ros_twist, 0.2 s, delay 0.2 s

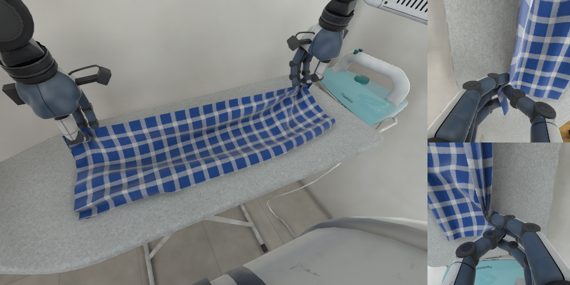R 577 -449 966, 14 1 -99, 99 -1 14, 0, tips 0 0 144, 23 -1 144, 0 17 148, -23 3 143. L 592 110 967, 14 1 -99, -99 0 -14, 0, tips 0 16 143, 23 9 142, 0 -1 147, -23 4 142. Camera 215 -30 1263, 61 -26 -75, -38 -92 0

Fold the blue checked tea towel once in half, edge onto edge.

right_twist: {linear: {x: 0.095, y: -0.001, z: -0.075}, angular: {x: 0.00, y: 0.19, z: 0.00}}
right_gripper: {position: 0.000}
right_thumb: {thumb_x: 0.000, thumb_y: 0.000, thumb_z: 0.000}
right_index: {index_x: 0.000, index_y: 0.000, index_z: 0.000}
right_middle: {middle_x: 0.000, middle_y: 0.000, middle_z: 0.000}
right_ring: {ring_x: 0.000, ring_y: 0.000, ring_z: 0.000}
left_twist: {linear: {x: 0.097, y: 0.002, z: -0.072}, angular: {x: -0.01, y: 0.20, z: 0.00}}
left_gripper: {position: 0.000}
left_thumb: {thumb_x: 0.000, thumb_y: 0.000, thumb_z: 0.000}
left_index: {index_x: 0.000, index_y: 0.000, index_z: 0.000}
left_middle: {middle_x: 0.000, middle_y: 0.000, middle_z: 0.000}
left_ring: {ring_x: 0.000, ring_y: 0.000, ring_z: 0.000}
